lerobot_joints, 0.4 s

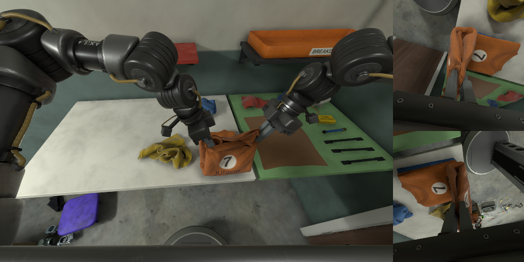R joints 116 50 -106 123 -59 28 76, 426 -209 1021, -10 42 -90, -99 -11 6, 6. L joints 107 13 -91 119 -59 7 119, 406 -47 1022, -1 -44 -90, 99 11 -6, 7. Torso joints 698. Base. Head 0 49. Camera 128 0 1392, 66 0 -75, 0 -100 0
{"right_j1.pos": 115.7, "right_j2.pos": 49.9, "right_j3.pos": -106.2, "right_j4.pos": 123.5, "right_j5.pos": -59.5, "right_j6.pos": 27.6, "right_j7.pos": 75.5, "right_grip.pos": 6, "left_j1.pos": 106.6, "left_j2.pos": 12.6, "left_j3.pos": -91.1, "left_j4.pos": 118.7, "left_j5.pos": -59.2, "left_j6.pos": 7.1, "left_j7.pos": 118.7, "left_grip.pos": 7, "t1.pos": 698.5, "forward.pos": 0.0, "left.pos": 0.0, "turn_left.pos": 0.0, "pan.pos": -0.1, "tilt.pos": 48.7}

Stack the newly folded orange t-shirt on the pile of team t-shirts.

{"right_j1.pos": 114.0, "right_j2.pos": 44.5, "right_j3.pos": -109.4, "right_j4.pos": 111.8, "right_j5.pos": -59.5, "right_j6.pos": 31.9, "right_j7.pos": 69.5, "right_grip.pos": 5, "left_j1.pos": 104.3, "left_j2.pos": 13.7, "left_j3.pos": -92.9, "left_j4.pos": 108.9, "left_j5.pos": -58.7, "left_j6.pos": 12.7, "left_j7.pos": 109.2, "left_grip.pos": 6, "t1.pos": 697.6, "forward.pos": 0.0, "left.pos": 0.0, "turn_left.pos": 0.0, "pan.pos": -0.1, "tilt.pos": 48.7}
